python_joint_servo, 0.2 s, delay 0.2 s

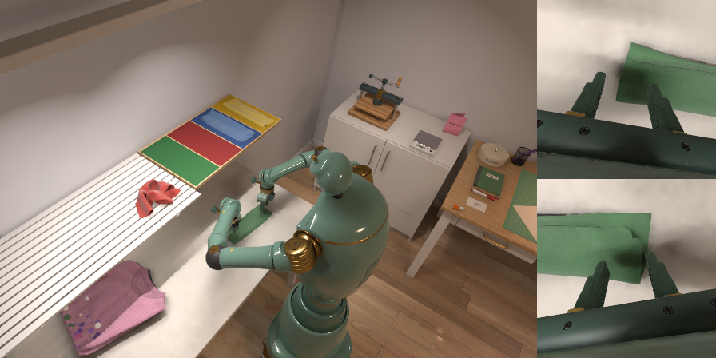R joints 73 34 -88 97 98 -95 82, 464 -135 824, 0 4 -100, 19 -98 -4, 46. L joints 74 29 -86 94 95 -95 89, 490 113 833, 6 -5 -100, -10 -99 4, 52. Torso joints 319. Base. Camera -210 963 2302, 37 -61 -70, -81 -58 8
right.servo_j([1.283, 0.585, -1.536, 1.698, 1.714, -1.654, 1.437])
right.gripper.move(0.046)
left.servo_j([1.288, 0.511, -1.501, 1.636, 1.660, -1.663, 1.547])
left.gripper.move(0.052)
torso.move(0.319)
base.move(0.000, 0.000, 0.000)

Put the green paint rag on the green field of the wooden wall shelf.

right.servo_j([1.256, 0.619, -1.537, 1.707, 1.671, -1.602, 1.627])
left.servo_j([1.251, 0.498, -1.497, 1.610, 1.618, -1.616, 1.518])
left.gripper.move(0.048)
